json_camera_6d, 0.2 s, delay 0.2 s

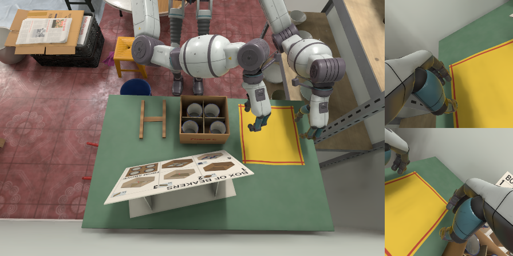R 231 -45 779, -4 38 93, 26 90 -35, 50, tips 21 23 153, 29 94 154, 6 93 154. L 462 -5 845, -3 38 92, -22 -90 37, 50, tips 21 -23 153, 30 -94 155, 5 -94 155. Base. Camera 835, 4 -39 -92
{"right": {"position": [0.231, -0.045, 0.779], "rotation": [0.964, -0.230, 0.134, 0.263, 0.897, -0.354], "gripper": 0.050, "thumb": [0.021, 0.023, 0.153], "index": [0.029, 0.094, 0.154], "middle": [0.006, 0.093, 0.154]}, "left": {"position": [0.462, -0.005, 0.845], "rotation": [-0.975, 0.192, -0.109, -0.219, -0.903, 0.370], "gripper": 0.050, "thumb": [0.021, -0.023, 0.153], "index": [0.030, -0.094, 0.155], "middle": [0.005, -0.094, 0.155]}, "base": [0.000, 0.000, 0.000]}

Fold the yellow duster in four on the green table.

{"right": {"position": [0.245, -0.014, 0.841], "rotation": [0.978, -0.172, 0.114, 0.202, 0.907, -0.369], "gripper": 0.050, "thumb": [0.021, 0.022, 0.153], "index": [0.029, 0.094, 0.154], "middle": [0.006, 0.093, 0.154]}, "left": {"position": [0.461, -0.005, 0.845], "rotation": [-0.975, 0.191, -0.109, -0.219, -0.903, 0.371], "gripper": 0.051, "thumb": [0.021, -0.024, 0.153], "index": [0.030, -0.094, 0.155], "middle": [0.005, -0.094, 0.155]}, "base": [0.000, 0.000, 0.000]}
